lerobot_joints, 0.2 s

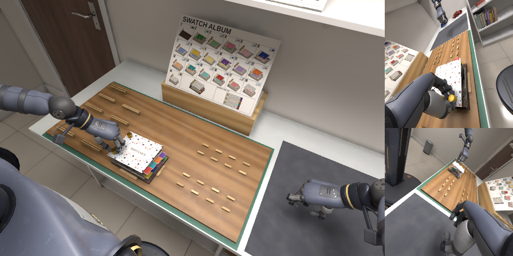R joints 69 74 -80 77 124 -79 -94, 465 -433 115, 0 0 -100, 0 100 0, 17, tips 17 24 107, 17 69 107, 6 43 74, -10 40 66, -21 39 60. L joints 82 80 -110 132 77 -32 -11, 364 213 89, 2 -4 -100, -47 88 -4, 11, tips 16 -32 124, 24 -60 126, 6 -56 124, -10 -40 64, -21 -39 58. Torso joints 706. Base. Camera 92 -241 748, 58 29 -76, 48 -87 3
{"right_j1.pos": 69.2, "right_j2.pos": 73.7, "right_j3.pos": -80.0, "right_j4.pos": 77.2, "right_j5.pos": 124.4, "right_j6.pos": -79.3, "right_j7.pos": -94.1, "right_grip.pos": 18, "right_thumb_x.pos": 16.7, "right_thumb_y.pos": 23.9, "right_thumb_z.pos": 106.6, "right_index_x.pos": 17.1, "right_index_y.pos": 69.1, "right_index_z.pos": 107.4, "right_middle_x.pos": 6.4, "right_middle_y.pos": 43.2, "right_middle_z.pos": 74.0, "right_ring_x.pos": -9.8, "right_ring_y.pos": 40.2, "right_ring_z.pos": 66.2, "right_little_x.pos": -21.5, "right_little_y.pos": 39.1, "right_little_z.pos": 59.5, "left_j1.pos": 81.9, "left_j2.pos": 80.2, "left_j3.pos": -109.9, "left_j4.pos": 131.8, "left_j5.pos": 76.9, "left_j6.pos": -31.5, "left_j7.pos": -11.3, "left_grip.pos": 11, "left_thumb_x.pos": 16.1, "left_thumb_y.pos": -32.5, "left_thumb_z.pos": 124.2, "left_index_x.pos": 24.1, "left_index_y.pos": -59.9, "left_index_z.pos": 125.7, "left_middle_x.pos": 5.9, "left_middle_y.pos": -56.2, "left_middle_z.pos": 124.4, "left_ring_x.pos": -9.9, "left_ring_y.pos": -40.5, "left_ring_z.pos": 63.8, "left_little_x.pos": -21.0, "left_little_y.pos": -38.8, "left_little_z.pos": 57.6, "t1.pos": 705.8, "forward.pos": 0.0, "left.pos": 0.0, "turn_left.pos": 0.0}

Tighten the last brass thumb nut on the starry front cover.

{"right_j1.pos": 69.2, "right_j2.pos": 73.7, "right_j3.pos": -80.0, "right_j4.pos": 77.2, "right_j5.pos": 124.4, "right_j6.pos": -79.4, "right_j7.pos": -94.2, "right_grip.pos": 18, "right_thumb_x.pos": 16.6, "right_thumb_y.pos": 23.3, "right_thumb_z.pos": 106.6, "right_index_x.pos": 17.1, "right_index_y.pos": 69.1, "right_index_z.pos": 107.4, "right_middle_x.pos": 6.4, "right_middle_y.pos": 43.4, "right_middle_z.pos": 73.5, "right_ring_x.pos": -9.8, "right_ring_y.pos": 40.2, "right_ring_z.pos": 65.5, "right_little_x.pos": -21.1, "right_little_y.pos": 39.2, "right_little_z.pos": 58.8, "left_j1.pos": 82.6, "left_j2.pos": 77.9, "left_j3.pos": -109.0, "left_j4.pos": 126.9, "left_j5.pos": 97.0, "left_j6.pos": -35.1, "left_j7.pos": -38.3, "left_grip.pos": 0, "left_thumb_x.pos": 17.0, "left_thumb_y.pos": -52.5, "left_thumb_z.pos": 117.0, "left_index_x.pos": 21.9, "left_index_y.pos": -47.7, "left_index_z.pos": 120.7, "left_middle_x.pos": 5.9, "left_middle_y.pos": -49.3, "left_middle_z.pos": 120.5, "left_ring_x.pos": -9.9, "left_ring_y.pos": -40.5, "left_ring_z.pos": 60.9, "left_little_x.pos": -20.0, "left_little_y.pos": -39.3, "left_little_z.pos": 54.7, "t1.pos": 705.8, "forward.pos": 0.0, "left.pos": 0.0, "turn_left.pos": 0.0}
